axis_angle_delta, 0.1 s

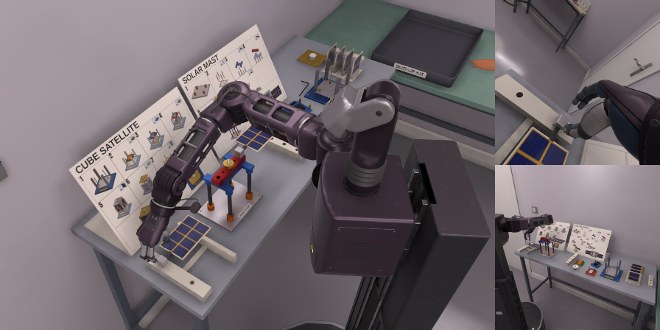R 496 -76 91, -1 -1 -100, 51 86 -1, 36, tips 13 15 104, 20 64 105, 5 64 105, -8 34 55, -18 33 50. Base. Camera 226 585 1099, 4 -70 -71, -100 -6 0

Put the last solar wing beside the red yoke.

position: 0.1 -0.1 -0.6; rotation: 0.24 -0.97 0.00 0.4; gripper: 3.6; thumb: 0.0 0.0 0.0; ring: 0.0 0.0 -0.1; little: 0.0 0.0 0.0
base: 0.0 0.0 0.0
